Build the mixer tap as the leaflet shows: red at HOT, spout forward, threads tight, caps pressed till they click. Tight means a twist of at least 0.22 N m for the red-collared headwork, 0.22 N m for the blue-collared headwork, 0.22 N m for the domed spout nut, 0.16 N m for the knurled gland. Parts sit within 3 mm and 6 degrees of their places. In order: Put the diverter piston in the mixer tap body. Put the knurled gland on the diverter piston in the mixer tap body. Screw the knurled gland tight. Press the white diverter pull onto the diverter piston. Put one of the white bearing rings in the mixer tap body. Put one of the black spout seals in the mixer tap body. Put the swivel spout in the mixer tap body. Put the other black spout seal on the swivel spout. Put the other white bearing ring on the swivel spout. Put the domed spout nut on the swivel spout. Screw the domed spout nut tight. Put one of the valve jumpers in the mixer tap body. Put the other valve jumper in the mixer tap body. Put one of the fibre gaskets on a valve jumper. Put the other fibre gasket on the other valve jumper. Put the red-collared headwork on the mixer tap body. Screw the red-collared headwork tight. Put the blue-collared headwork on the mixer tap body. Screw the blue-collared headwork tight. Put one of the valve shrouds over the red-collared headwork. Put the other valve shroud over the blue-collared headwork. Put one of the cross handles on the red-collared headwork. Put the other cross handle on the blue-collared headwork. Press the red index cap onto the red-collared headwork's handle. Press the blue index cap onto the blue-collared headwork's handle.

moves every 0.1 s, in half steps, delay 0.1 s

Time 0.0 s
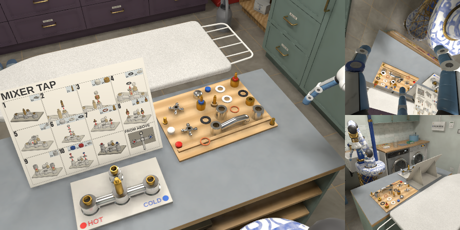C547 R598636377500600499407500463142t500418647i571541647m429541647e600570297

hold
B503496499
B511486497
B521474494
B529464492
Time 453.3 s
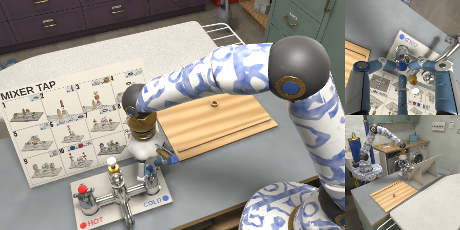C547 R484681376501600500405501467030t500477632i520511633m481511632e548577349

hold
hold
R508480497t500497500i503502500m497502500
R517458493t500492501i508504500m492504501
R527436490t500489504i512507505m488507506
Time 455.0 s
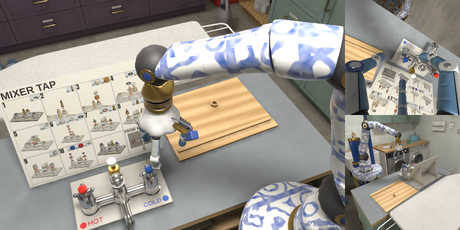C547 R494655372501600500405501468084t500450646i543525646m456525647e566569342

hold
hold
hold
hold
hold
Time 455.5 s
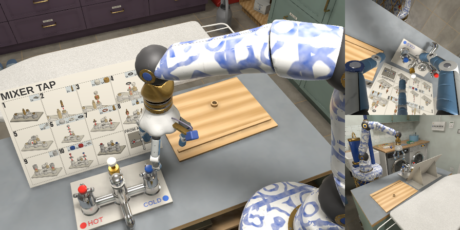C547 R494655372501600500405501468085t500450646i543525646m456525647e566569342

done
